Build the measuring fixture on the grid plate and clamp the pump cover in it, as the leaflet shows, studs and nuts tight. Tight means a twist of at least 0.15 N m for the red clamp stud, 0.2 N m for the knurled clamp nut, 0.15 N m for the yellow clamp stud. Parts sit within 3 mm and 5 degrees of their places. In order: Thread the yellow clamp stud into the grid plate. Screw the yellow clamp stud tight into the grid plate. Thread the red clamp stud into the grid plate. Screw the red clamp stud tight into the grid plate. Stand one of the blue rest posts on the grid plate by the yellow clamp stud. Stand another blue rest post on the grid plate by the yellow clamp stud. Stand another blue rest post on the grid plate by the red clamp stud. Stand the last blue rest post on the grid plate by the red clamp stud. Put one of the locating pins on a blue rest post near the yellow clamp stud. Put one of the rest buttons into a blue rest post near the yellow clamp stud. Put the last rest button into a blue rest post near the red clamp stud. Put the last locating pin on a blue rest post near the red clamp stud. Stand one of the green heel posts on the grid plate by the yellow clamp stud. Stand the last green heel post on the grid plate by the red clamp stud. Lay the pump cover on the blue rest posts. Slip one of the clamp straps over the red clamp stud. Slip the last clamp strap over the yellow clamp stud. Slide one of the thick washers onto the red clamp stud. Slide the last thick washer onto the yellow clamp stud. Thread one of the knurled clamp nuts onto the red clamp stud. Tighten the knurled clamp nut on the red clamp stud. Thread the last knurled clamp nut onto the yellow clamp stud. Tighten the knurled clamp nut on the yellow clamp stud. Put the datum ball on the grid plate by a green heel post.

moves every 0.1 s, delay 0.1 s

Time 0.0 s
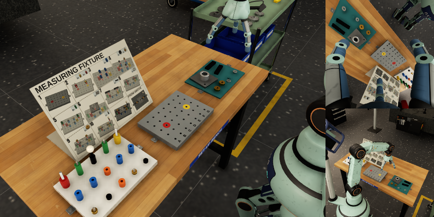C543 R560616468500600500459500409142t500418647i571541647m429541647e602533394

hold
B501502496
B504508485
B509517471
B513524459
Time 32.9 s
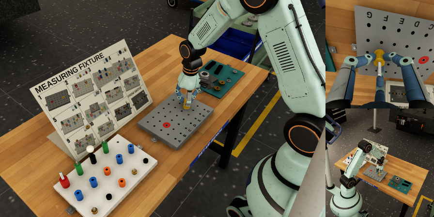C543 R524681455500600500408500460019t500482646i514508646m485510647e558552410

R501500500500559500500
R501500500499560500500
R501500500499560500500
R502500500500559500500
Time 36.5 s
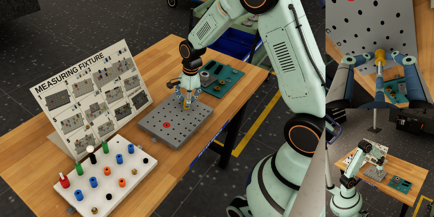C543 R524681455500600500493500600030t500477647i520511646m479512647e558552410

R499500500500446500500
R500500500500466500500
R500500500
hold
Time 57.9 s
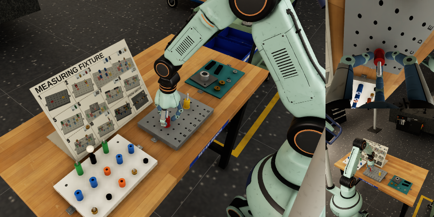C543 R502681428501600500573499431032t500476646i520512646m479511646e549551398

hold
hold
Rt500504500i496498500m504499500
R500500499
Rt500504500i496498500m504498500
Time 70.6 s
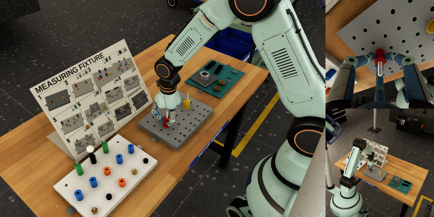C543 R502681427500600500600500495024t500479647i519511646m485509647e549551398

R500500501500445500500m497502500
R500500500500445500500i500499500m497502500
R500500500500445500500i500499500
R500500500500445500500m498501500
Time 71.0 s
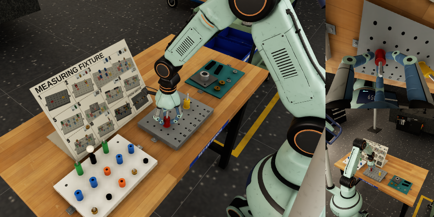C543 R502681427500600500564500577030t500477647i521512646m481511646e548551398

R500500500500444500500
R500500500500445500500
R500500500500445500500
R500500500500445500500
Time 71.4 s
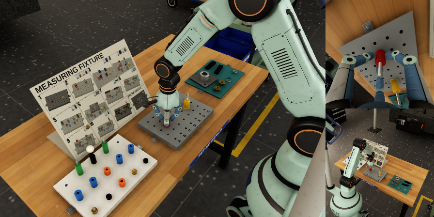C543 R502681428500600500485500599031t500477647i521511646m480512647e548551398

R500500500500445500500
R500500500500446500500
R500500500500444500500
R499500500500444500500
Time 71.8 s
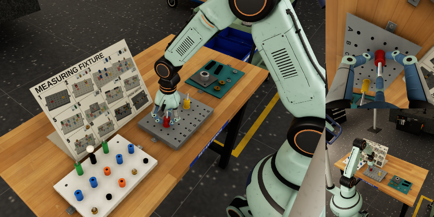C543 R502681428500600500417500556031t500477647i521511646m480512647e548551398

R499500500500444500500
R500501500500444500500
R500501500500445500500
R500500500501445500500
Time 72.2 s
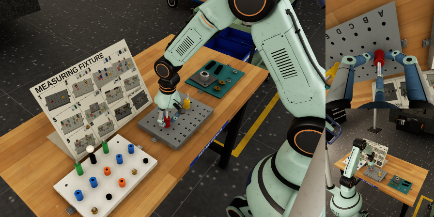C543 R502681428500600500403500476031t500477647i521511646m480512647e548551398

R500500500501444500500
R501500500500445500500
R500500500500445499500
R500500500500444499500
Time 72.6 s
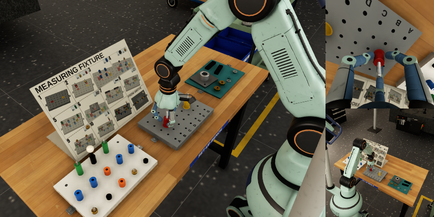C543 R502681428500600500453500412031t500477647i521511646m480512647e548551398

R500500500500445500500
R500500500500445500500
R500500500500445500500
R500500500500445500500
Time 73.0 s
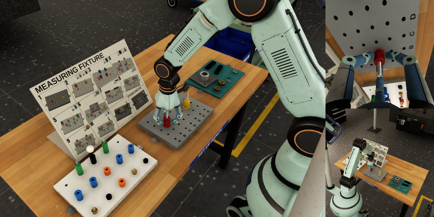C543 R502681428500600500523500403031t500477647i521511646m480512647e548551398

R500500500500449500500
R500500500500467500500
hold
hold
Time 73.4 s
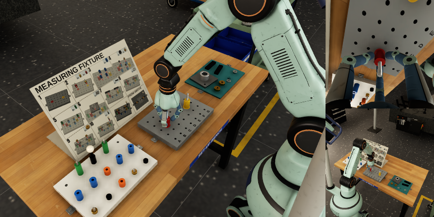C543 R502681428500600500574500433031t500477647i521511646m480512647e548551398

hold
R501500500t500506499i496498500m504497500
hold
Rt500506500m504498500
R500499500500501500500t500499500i496498500m505498500
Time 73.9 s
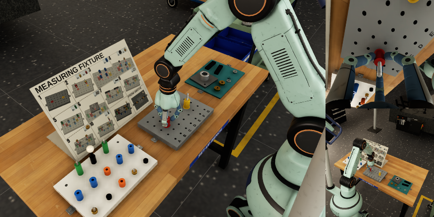C543 R502681428500600500574500433024t500480647i518510646m483510647e548551398

R501499500500507500500i496498500m504498500
R501500500500517500500t500499499i500501500m505497500
R500500500500535500500t500509497i494497497m506496496
R499500500500551500500t500515494i488494493m512492492
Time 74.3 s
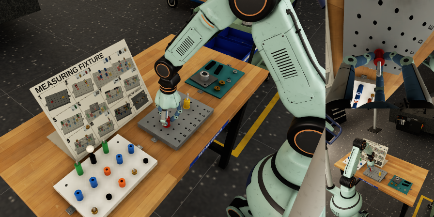C543 R502681428500600500560500420022t500479647i517509647m485509648e548551398

R499500501500559500500t500515494i487492493m513490491
R500500500500561500500t500515494i486491492m514489491
R501500500500559500500t500516493i484489491m516487490
R501500500500559500500i484489490m516486488
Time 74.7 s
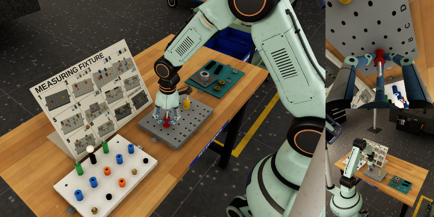C543 R502681428500600500477500403019t500482647i515509646m486510646e548551398

R501500500500559500500
R501500500500560500500
R501500499500558500500
R501500499500560500500
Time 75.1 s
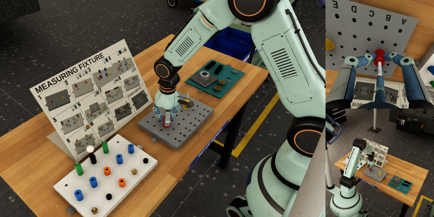C543 R502681428500600500411500455019t500482647i514509646m486510646e548551398

R501500500499560500500
R501500499499561501500
R501500499500559500500
R501500499500559500500i485488491m516485489
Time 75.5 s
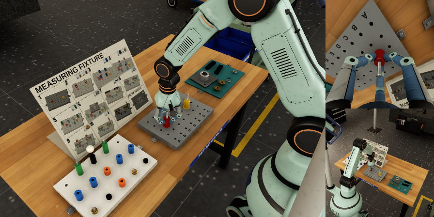C543 R502682428500600500415500552019t500482647i514510646m486510646e548551398

R501500499500560500500
R501500499500559500500
R501500499500560500500
R500500498500559500500
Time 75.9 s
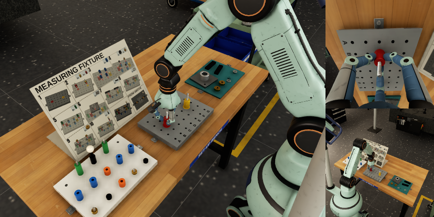C543 R502682428500600500487500599019t500482647i515510646m486510646e548551398

R500500498500560500500
R500500499500560500500i485487490m516484488
R500500499500560500500
R500500499500560500500
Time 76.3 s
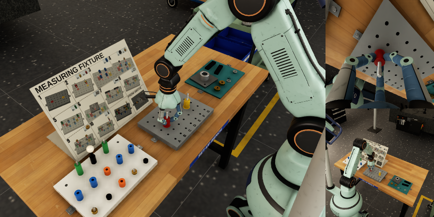C543 R502682428500600500570500572019t500482647i515509646m486510646e548552398

R500500499500559500500
R499500499500559500500
R499500499500560500500
R499500499500556500500m515484489
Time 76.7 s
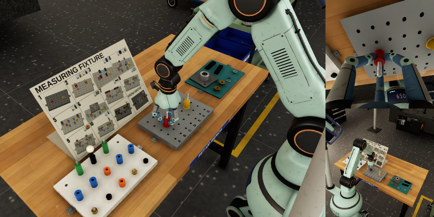C543 R502682428500600500600500503019t500482647i515509646m486509646e548551398

R499500500500535500500
R500500500500512500500
hold
R499500500500500499500
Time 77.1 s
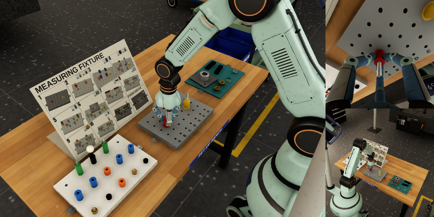C543 R502682428499600500592501461019t500482647i515509646m486509646e548551398

hold
R500500500500500500500
hold
hold
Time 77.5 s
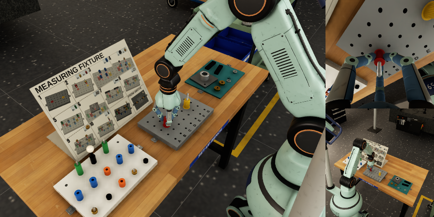C543 R502682428500600500592500461019t500482647i515509646m486509646e548551398

R499500500500493500500t500512494i489491493m512489492
R499500500500483500500t500504498i496497498m504496498
R500500500500466500500t500499500i501500500m499501500
R500500500500450500500t500497500i503501500m497501500
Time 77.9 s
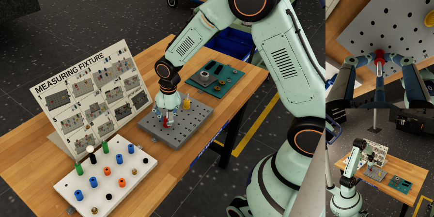C543 R502682428500600500598500479020t500481647i515510646m485509646e548551398

R499500500500443500500t500496500i504502500m496502500
R499500500500441500500i503501500
R500500500500442500500
R500500500500441500500t500499500m498501500
